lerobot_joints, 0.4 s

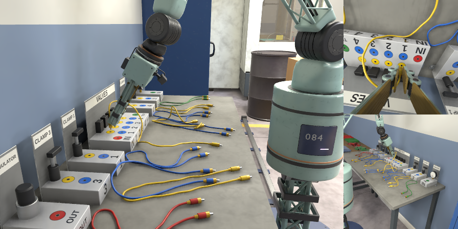R joints 64 37 127 46 -18 -25, 299 -715 943, 1 -52 -86, 100 5 -2, 12. Torso joints 155. Camera 1160 -372 1249, -94 -16 -31, -17 99 -1
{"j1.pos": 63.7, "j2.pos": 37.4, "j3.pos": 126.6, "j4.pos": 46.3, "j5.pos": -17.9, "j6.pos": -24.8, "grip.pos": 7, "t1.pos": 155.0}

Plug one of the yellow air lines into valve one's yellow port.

{"j1.pos": 63.7, "j2.pos": 38.0, "j3.pos": 126.4, "j4.pos": 45.6, "j5.pos": -18.2, "j6.pos": -24.0, "grip.pos": 0, "t1.pos": 155.0}
